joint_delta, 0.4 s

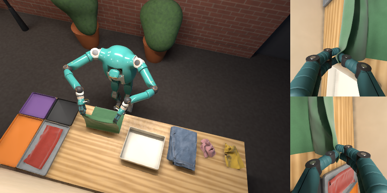R joints 74 59 -59 98 -125 48 -126, 643 -142 1040, 72 35 -60, 64 1 77, 0, tips 0 -5 146, 12 1 145, -12 7 148. L joints 64 58 -46 99 -126 53 -133, 641 169 1038, 73 -33 -60, -63 -1 -77, 0, tips 0 4 146, 12 -4 147, -12 -5 147. Torso joints 487. Base. Camera 1099 491 2483, -48 -7 -87, -23 97 5

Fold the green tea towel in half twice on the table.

R560469507391556482417501t500528482i500483489m500476487 L568466512397538495423500t500472482i500521489m500523488 B500500500
